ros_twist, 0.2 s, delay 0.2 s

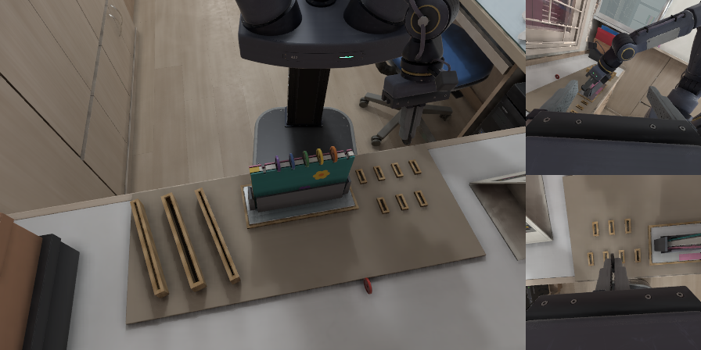R 465 149 163, 34 8 -94, 21 -98 -1, 4. L 294 341 338, 48 -88 -7, -83 -47 31, 110. Camera 887 -114 684, -52 -5 -85, -3 100 -4

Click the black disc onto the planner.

right_twist: {linear: {x: 0.057, y: -0.193, z: 0.097}, angular: {x: 0.00, y: 0.00, z: 0.00}}
right_gripper: {position: 0.000}
left_twist: {linear: {x: 0.000, y: 0.000, z: 0.000}, angular: {x: 0.00, y: 0.00, z: 0.00}}
left_gripper: {position: 0.110}
